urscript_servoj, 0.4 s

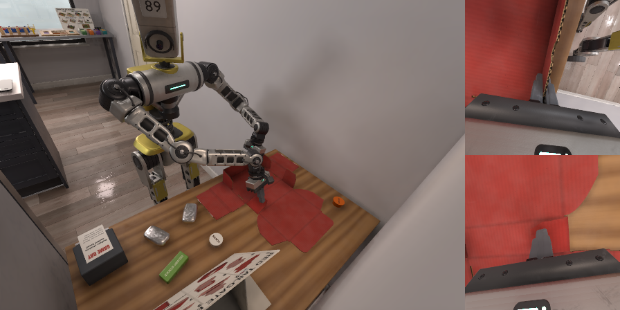R joints 50 -16 -61 43 19 -72 58, 539 91 832, 38 0 -93, -5 -100 -2, 0. L joints 7 47 -24 109 60 -85 -70, 348 248 832, -1 -27 -96, -99 16 -4, 3. Torso joints 484. Base. Camera 806 -519 1567, -47 63 -61, 76 65 8
servoj([0.8810, -0.2760, -1.0676, 0.7583, 0.3242, -1.2525, 1.0121]) # right
rq_move(255) # right
servoj([0.1229, 0.8261, -0.4170, 1.9022, 1.0415, -1.4893, -1.2229]) # left
rq_move(249) # left
set_torso([0.484])
set_base([0.000, 0.000, 0.0000])

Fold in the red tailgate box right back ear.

servoj([1.0238, -0.2383, -1.2444, 0.7453, 0.4698, -1.2884, 0.2439]) # right
servoj([0.1281, 0.8245, -0.4229, 1.9005, 1.0371, -1.4964, -1.2248]) # left
rq_move(255) # left
set_base([0.000, 0.000, -0.0001])
